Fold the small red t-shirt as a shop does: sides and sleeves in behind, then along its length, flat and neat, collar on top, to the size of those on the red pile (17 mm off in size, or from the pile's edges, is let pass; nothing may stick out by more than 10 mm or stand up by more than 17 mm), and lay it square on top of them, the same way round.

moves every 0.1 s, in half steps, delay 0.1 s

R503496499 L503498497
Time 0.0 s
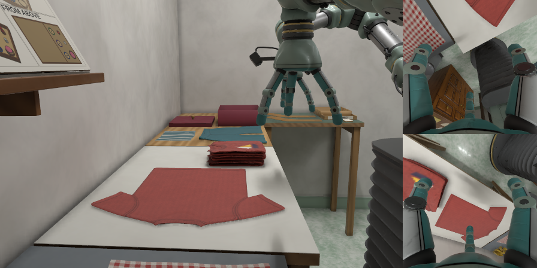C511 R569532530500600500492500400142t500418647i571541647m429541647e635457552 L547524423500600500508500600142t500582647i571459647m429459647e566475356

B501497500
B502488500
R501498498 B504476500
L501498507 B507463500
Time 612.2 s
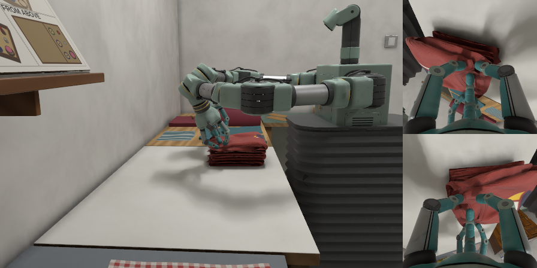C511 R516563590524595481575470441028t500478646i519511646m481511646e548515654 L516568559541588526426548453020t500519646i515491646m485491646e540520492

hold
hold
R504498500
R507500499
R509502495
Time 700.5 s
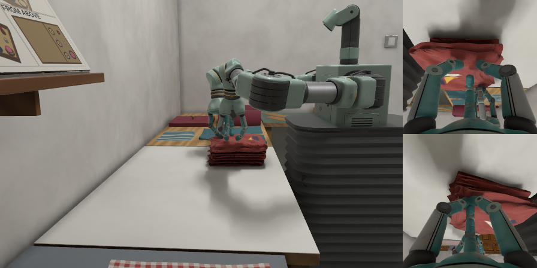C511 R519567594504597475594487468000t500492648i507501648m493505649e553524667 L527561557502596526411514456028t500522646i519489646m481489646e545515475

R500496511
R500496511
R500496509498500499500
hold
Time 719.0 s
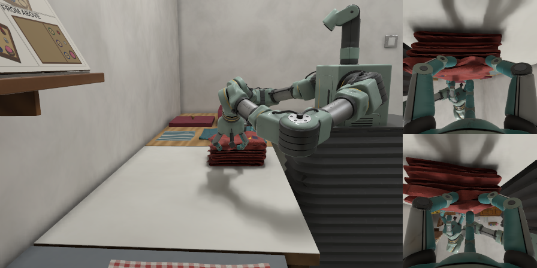C511 R542566598504574433588466468038t500470644i522513643m478513643e579541693 L525566553502574567412534465062t500541646i533481646m467481645e560539455

R495484515511506500500t500492502i509505503m490506503 L511482481491500500500t500511501i512493501m488493501
R496486509513504501500t500484502i516509503m483509503 L510484487489500500500t500516500i515491500m485491500
Rt500477502i521512502m478512502 Li512493500m488493500
Rt500478501i520511501m480512501
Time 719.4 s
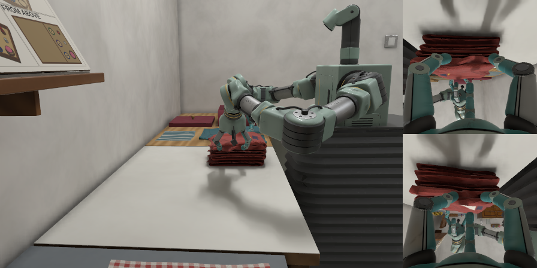C511 R541564600502577436587468464054t500464646i530518646m470517646e578538693 L526565550502576565412533464084t500551647i543475647m457475647e561537454

Rt500486500i514508500
R502496501 Lt500501500
hold
hold
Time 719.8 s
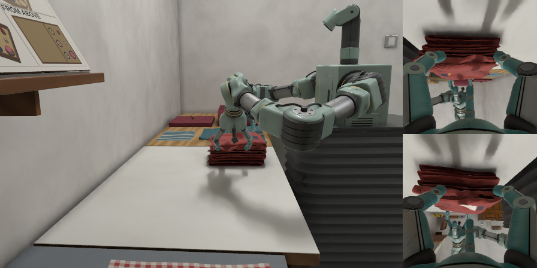C511 R541564601501578438587469463098t500443647i549528647m451529647e578537693 L526564550502577563412532464099t500557646i550471647m450471646e560536454

R503498499 L507498499
L511498496500502500500
L515500496502504501500
L518500495502506501500
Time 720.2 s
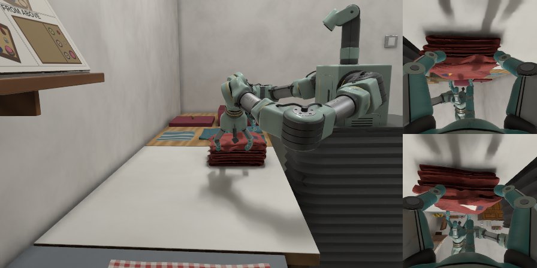C511 R541564601501578438587469463099t500442647i550529647m450529647e578537693 L527564549502577563412532464099t500558647i550471647m450471646e561536454

L520502494502506501500
L522502495503506499500
L522502495503506499500
L522502495503508499500
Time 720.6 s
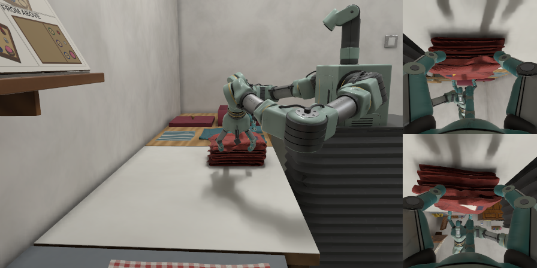C511 R541564601502578438587469463099t500442647i550529647m450529647e578537693 L530565548504577564411532468099t500558647i550471647m450471646e562537452

L521504496503508499500
L519506496502508501500
L519506497504508502500
L517508497504510502500
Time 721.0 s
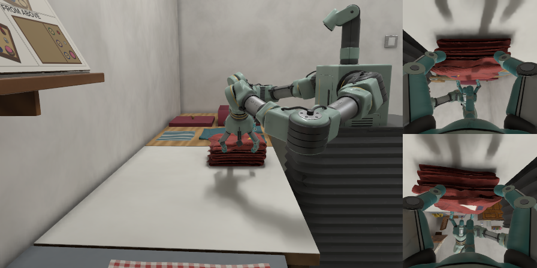C511 R541564601502578438587469463099t500442647i550529647m450529647e578537693 L533566548507576565410533471099t500558647i550471647m450471646e563537451

L514508498504510500500
L512508499503510499500
L507510503
L506512507
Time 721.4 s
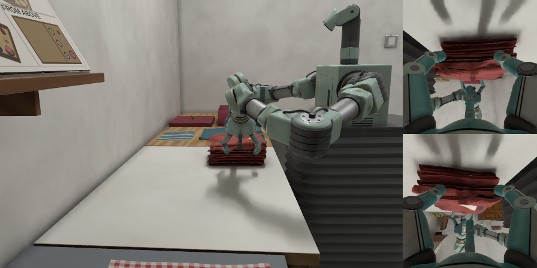C511 R541564601502578438587469463099t500442647i550529647m450529647e578537693 L535567548510575566409533476099t500558647i550471647m450471646e564539451

L504512515500502500500
L503508519
L504502521
L504496521
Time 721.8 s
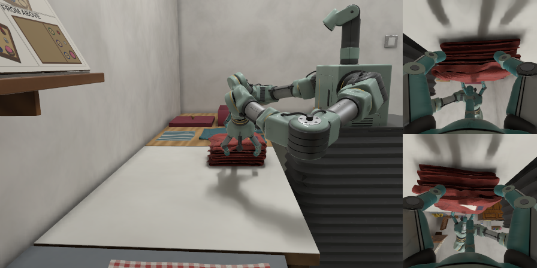C511 R541564601502578438587469463099t500442647i550529647m450529647e578537693 L535569550511575566408533478099t500558647i550471647m450471646e564541452

L504492521
L504488519
L503488519
L503488517
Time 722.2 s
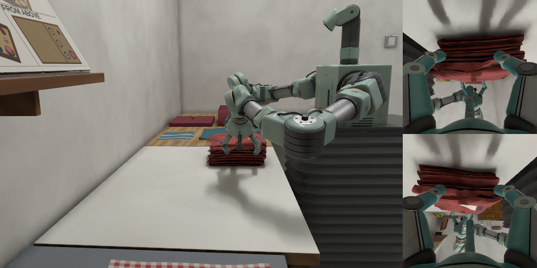C511 R541564601502578438587469463099t500442647i550529647m450529647e578537693 L535568553511575566408533478099t500558647i550471647m450471646e562541454

L502490514
L503490512
L503492512
L504492511
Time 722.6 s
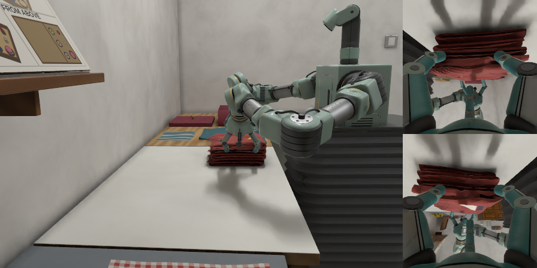C511 R541564601502578438587469463099t500442647i550529647m450529647e578537693 L535567555511575566408533477099t500558646i550471647m450471646e560540456

L503494508
hold
L503498503
hold
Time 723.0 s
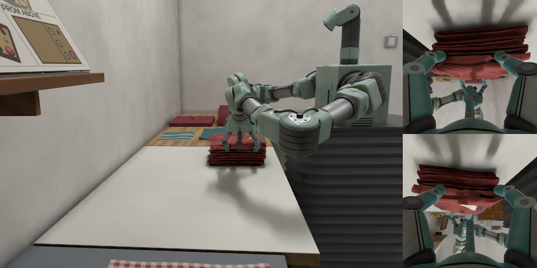C511 R541564601502578438587469463099t500442647i550529647m450529647e578537693 L535566556511575566408533477099t500558646i550471647m450471646e559540456

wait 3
R500496500502500501500 L501500494502502501500
R500494500504500500500 L501500487
R500492500506502501500 L499500478503502499500
R498490499509502500500 L500498471
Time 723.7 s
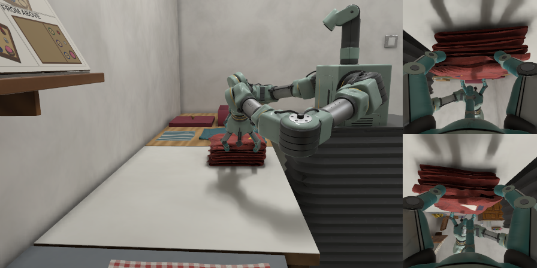C511 R541563601501579439587469462099t500442647i550529647m450529647e577537693 L535567555511574566408533478099t500558646i550471647m450471646e560540456

R498490499511502500500 L499494467
R498490499511502500500 L498492464
R498490499511502500500 L499488467497500501500
R498488499513502501500 L499486473495500502500
